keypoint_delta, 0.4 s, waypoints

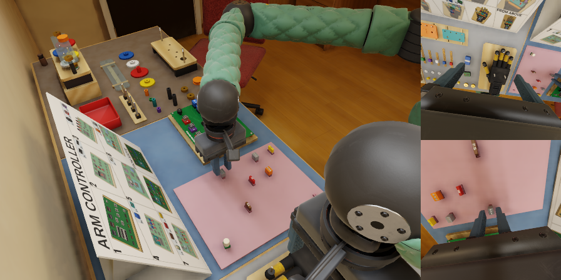R -5 590 490, 0 100 0, -86 0 -51, 23. L 120 395 136, 0 100 0, -46 0 89, 110. Camera 628, -4 71 71, 100 6 0

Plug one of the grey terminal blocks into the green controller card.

R500508500500500500500500501 L500500499501500501501500501
